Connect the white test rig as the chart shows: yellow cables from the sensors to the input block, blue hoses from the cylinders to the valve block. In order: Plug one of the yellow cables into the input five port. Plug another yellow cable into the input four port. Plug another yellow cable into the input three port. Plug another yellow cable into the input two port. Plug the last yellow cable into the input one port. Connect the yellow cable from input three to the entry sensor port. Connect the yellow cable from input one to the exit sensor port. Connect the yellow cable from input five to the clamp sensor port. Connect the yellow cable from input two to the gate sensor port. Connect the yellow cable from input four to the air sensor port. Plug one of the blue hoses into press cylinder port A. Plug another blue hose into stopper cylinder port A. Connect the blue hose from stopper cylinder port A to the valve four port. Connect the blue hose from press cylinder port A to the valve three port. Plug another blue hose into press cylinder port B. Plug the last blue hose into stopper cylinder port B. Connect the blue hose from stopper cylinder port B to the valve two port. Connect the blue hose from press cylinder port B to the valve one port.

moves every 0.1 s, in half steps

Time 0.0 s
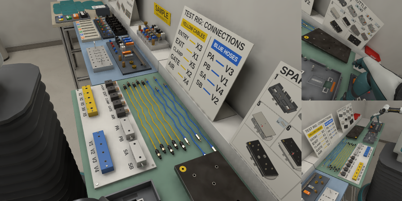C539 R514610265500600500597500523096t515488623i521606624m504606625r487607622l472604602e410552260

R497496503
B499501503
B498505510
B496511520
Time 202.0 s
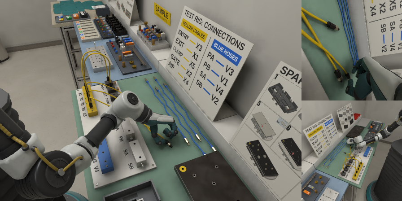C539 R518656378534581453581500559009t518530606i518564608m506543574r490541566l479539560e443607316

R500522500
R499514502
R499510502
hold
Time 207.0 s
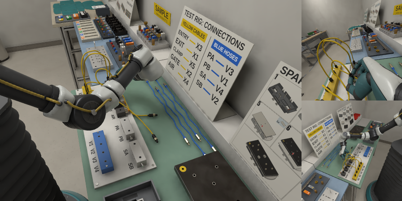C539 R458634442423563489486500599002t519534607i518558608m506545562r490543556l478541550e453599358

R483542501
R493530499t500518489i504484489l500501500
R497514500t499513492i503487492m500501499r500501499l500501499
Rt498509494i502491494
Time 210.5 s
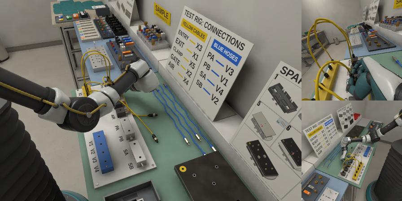C539 R456646442424565492489500599002t518534606i519558607m506546562r490544556l478542551e450602359

Rt502521488i504480485
R503500497
R503500497
hold
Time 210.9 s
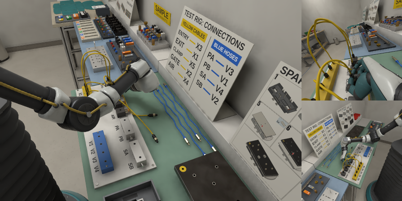C539 R456646442424565492489500599002t518535606i519558607m506546562r490544556l478542551e450601359

hold
R503502497502500501500
R503504497503500500500
R502508494504500498500
R502510494504502498500
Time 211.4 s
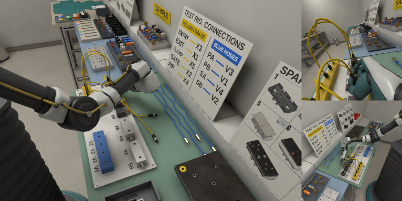C539 R456646442424565493489498599002t519535606i519558607m506546562r490544556l478542551e450601359

R501512493504502501500
R502514491504500501500
R502518491503500500500
R502520491503500500500t501522486i504479486
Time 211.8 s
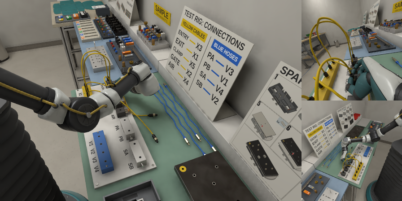C539 R457647442424564496489494599002t520535606i519558607m506546562r490544556l478542551e450601358

R502520491
R502518491500500500500
hold
R499514492
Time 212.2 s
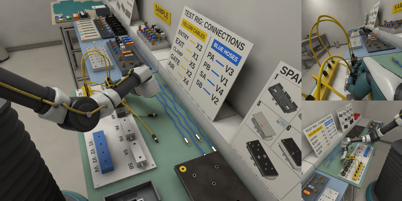C539 R457648442423564497489492599001t521536605i519559608m506546562r490544556l478542551e450601359

R499514492498502499500
hold
hold
R499514492497500500500
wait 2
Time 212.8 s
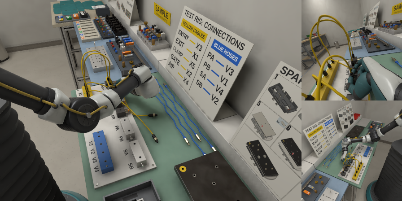C539 R457648442423564498490491599001t521536605i519559608m506546562r490544556l478542551e450601358

hold
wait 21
R500508494
R497502497t499517490i503482489m500499502r500499501l501499501
R497496500t498506497i501493496m500499505r500496504l501497503
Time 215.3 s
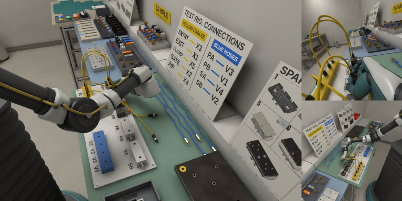C539 R457648442424564497490492599001t520536606i519559608m506545564r490543556l478542551e450601358

R496492502t497496501i499503499m500498509r500498508l501498505
R499490502t497494502i499505500m500500507r500499505l501498507
R504490501t498494502i499506500m500500506r500500503
R526480501t498496500m500500502r500500502
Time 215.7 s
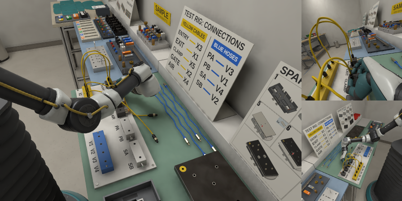C539 R458647442423564497490493599009t517530607i518564608m506544573r490540563l479539558e450601358

R544466504501498496500t500499499i500501500m500500502
R548436512505496483500m500500501r500500502l500500501
R539414513504492469500t501501500i500499500r500500502
R540414487498492453500
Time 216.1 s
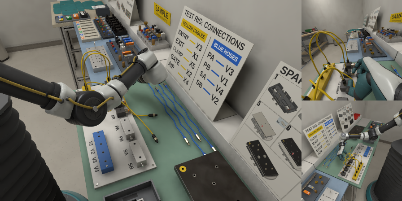C539 R467635444433574496485493599009t518530606i518564608m506544574r490540566l479539560e455597360

R551430457492496442500
R553446440490500435500
R547450446494504434500
R545460454500506433500
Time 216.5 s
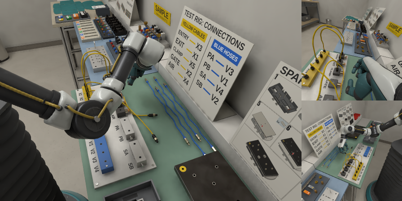C539 R479626434470595492486504599009t518530607i518564608m506544574r490541566l479539560e459596348

R544472459505508433500
R547494459507508434500
R549518456508510433500
R551550454508508436500
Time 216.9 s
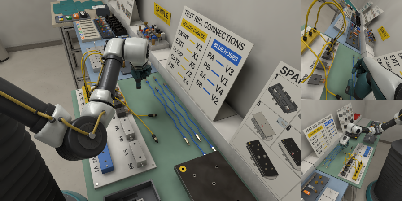C539 R491627426514599497494504600009t518530607i518564608m506544574r490541566l479539560e459598334

R549574453509506438500
R544582456508504448500
R537580461505502454500
R528566468505500461500
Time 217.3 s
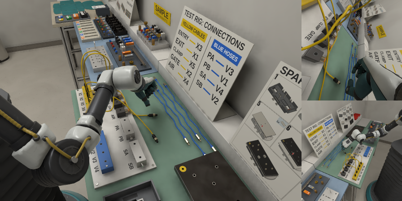C539 R500641418546589501497500600009t518530607i518564608m506544574r490541566l479539560e450604321

R519556472501498469500
R511542478500496476500
R505528486500496484500
R501514493499498492500
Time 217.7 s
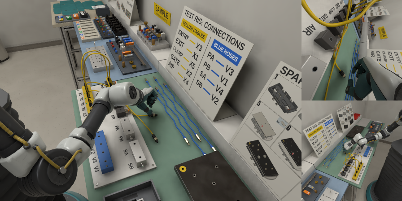C539 R503648414558582503495500600009t518530607i518564608m506544574r490541566l479539560e443607317

hold
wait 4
R499498502
R500498503
hold
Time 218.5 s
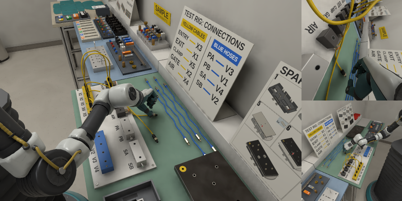C539 R503649414558581502495501600009t518530607i518564608m506544574r490541566l479539560e443607317

hold
hold
R496512510501498498500
R497526519503494497500
R497536516
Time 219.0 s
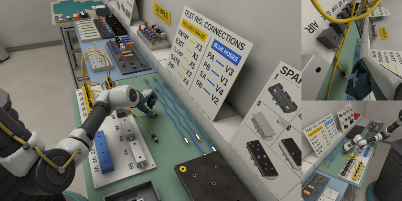C539 R503652415559581504494500600009t518530607i518564608m506544574r490541566l479539560e441609320

R499534507
R499530502
R499522502
R499514502
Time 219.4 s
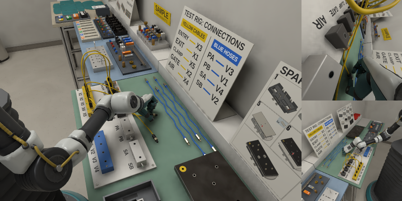C539 R503658416559580505493499600009t518530607i518564608m506544574r490541566l479539560e438611322

R497510500
hold
R497502500
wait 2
Rt500504500i500495500
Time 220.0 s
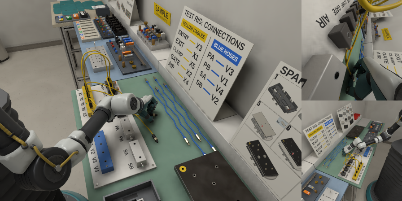C539 R503659416560580505492499600009t517530606i518564608m506544574r490541566l479539560e438611323

hold
hold
R498502499t501502500i501495500
Rt501498500i500499500
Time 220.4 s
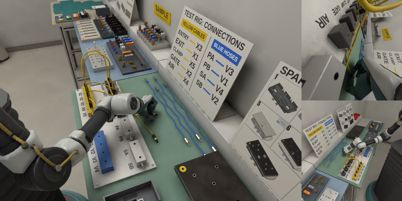C539 R503659417559580505492499600003t517533606i518560608m506544574r490541566l479539560e438611323

Rt501506496i501493496m500500499r500500499l500500499
Rt502515491i503486491m500500497r500500497l501500497
Rt503521488i504482488
R498498499t502519489m500500497r500500497l501500497
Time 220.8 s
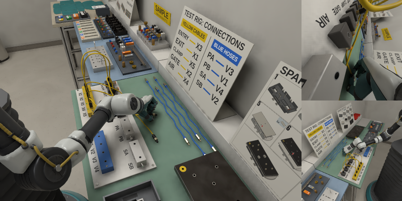C539 R503659416559580505493499600002t518534605i518559607m507544571r490540563l479539557e438611322

R498492499t503521488i505480487m500500497r500500497l500500497
R498484499m500500497
R499472502t502517490i504483490m500500497r499500497l500500498
R499464502t501512494i503487493m500500497l500501498
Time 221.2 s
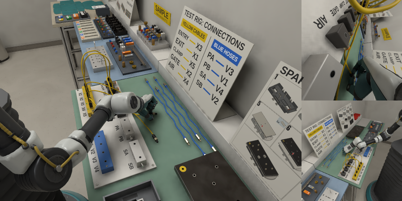C539 R503657416559580505493499600001t518535606i518558607m507544568r490540560l479539554e439610322

R499462502t500508496i502490495m500500497r500501497l500501498
R497468500m500500497r500501497l500501498
R497478500m500500497
R497486500
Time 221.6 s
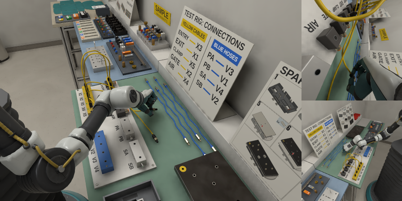C539 R503651416559580505493499600001t518535606i518558608m507544564r490541557l478540552e441609320

Rm500501499r500501499l500501499
hold
hold
hold
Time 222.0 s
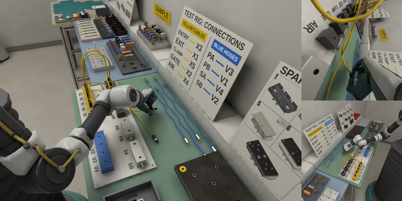C539 R503651416559580505493499600002t518535606i518558608m507545563r490542556l478541551e441609320

hold
R503482521499500513500
R501468544500500527500
R492450573503498540500t501510495i502489494r499501500l500501500
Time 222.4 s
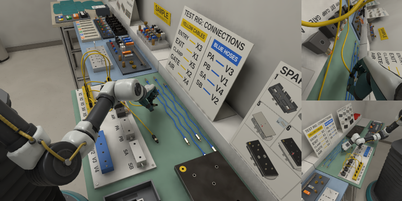C539 R503647421550586505493498600002t517535606i518558608m507545563r490542556l478541551e444608324

R475446587505496549500t501512494i502487492
R465426589503494561500t501514492i503485490
R461414572497492567500t502516491i501484489
R455406543492490570500t504518490i498483488
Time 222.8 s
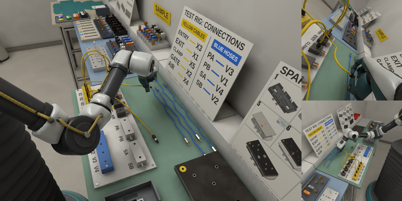C539 R496634437512599507490495599001t515536605i520557608m507545563r489543556l478542551e453603340

R444414515488488572500t506519489i502481486
R433440489485488572500
R423470478485488572500
R414508470485492572500
